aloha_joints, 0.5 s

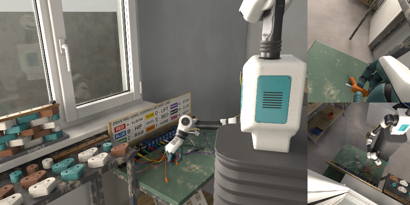R joints -3 29 91 -118 69 122, 365 -207 82, -6 4 -100, 61 79 -1, 0, tips 17 35 105, 19 56 108, 7 45 63, -10 42 56, -22 42 51. Torso joints 384. Base. Camera 111 905 783, 29 -91 -30, -95 -29 -4
[-0.057, 0.515, 1.592, -2.056, 1.197, 2.137, 0.00, 0.017, 0.035, 0.105, 0.019, 0.056, 0.108, 0.007, 0.045, 0.063, -0.010, 0.042, 0.056, -0.022, 0.042, 0.051, 0.384, 0.000, 0.000, 0.000]

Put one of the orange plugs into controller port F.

[-0.030, 0.776, 1.700, -1.900, 1.459, 1.720, 0.00, 0.021, 0.058, 0.091, 0.023, 0.035, 0.093, 0.007, 0.045, 0.063, -0.010, 0.043, 0.056, -0.021, 0.041, 0.052, 0.384, 0.000, 0.000, 0.000]
